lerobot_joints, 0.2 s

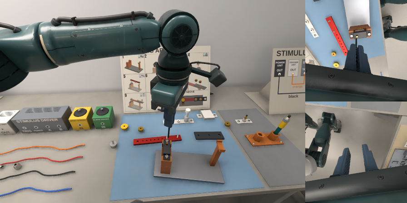R joints 85 114 -47 137 -58 114 13, 179 -397 1081, -1 0 -100, 29 -96 0, 26. L joints 106 3 -86 91 107 -93 -32, 366 -77 1044, -1 -2 -100, -85 52 0, 3. Torso joints 360. Base. Head -6 37. Camera 116 -9 1301, 79 -8 -60, -10 -100 0
{"right_j1.pos": 85.0, "right_j2.pos": 114.3, "right_j3.pos": -46.7, "right_j4.pos": 136.7, "right_j5.pos": -58.3, "right_j6.pos": 114.0, "right_j7.pos": 13.0, "right_grip.pos": 24, "left_j1.pos": 106.5, "left_j2.pos": 3.0, "left_j3.pos": -86.0, "left_j4.pos": 91.4, "left_j5.pos": 107.2, "left_j6.pos": -93.3, "left_j7.pos": -32.0, "left_grip.pos": 3, "t1.pos": 359.7, "forward.pos": 0.0, "left.pos": 0.0, "turn_left.pos": 0.0, "pan.pos": -5.7, "tilt.pos": 37.2}

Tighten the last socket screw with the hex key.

{"right_j1.pos": 84.9, "right_j2.pos": 114.2, "right_j3.pos": -46.9, "right_j4.pos": 136.8, "right_j5.pos": -58.4, "right_j6.pos": 113.9, "right_j7.pos": 13.3, "right_grip.pos": 24, "left_j1.pos": 109.0, "left_j2.pos": 3.5, "left_j3.pos": -87.8, "left_j4.pos": 93.1, "left_j5.pos": 109.5, "left_j6.pos": -91.0, "left_j7.pos": -6.9, "left_grip.pos": 0, "t1.pos": 360.5, "forward.pos": 0.1, "left.pos": 0.0, "turn_left.pos": 0.0, "pan.pos": -5.8, "tilt.pos": 37.2}
